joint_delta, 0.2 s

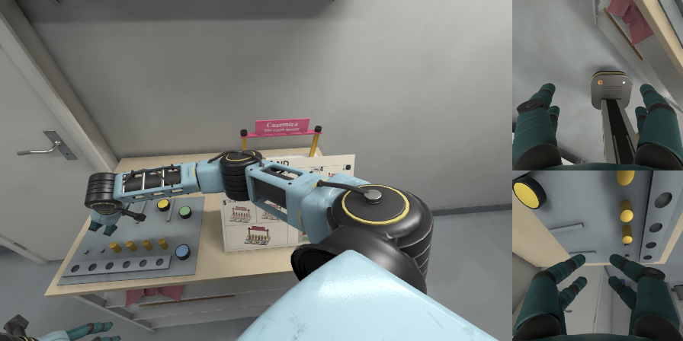R joints 66 16 -77 67 46 -61 -66, 655 -45 130, 51 12 -85, -47 87 -16, 32, tips 19 -24 131, 19 24 131, -19 24 131, -19 -24 131. L joints 49 47 -67 120 -118 96 -24, 383 151 119, 0 0 -100, 0 -100 0, 112, tips 19 66 131, 19 -66 131, -19 -66 131, -19 66 131. Torso joints 813. Base. Head -50 45. Camera 107 -62 666, 45 -55 -70, -77 -64 0

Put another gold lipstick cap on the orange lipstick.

R464465517466533540497501t500500500i500500500m500500500r500500500 B500500500
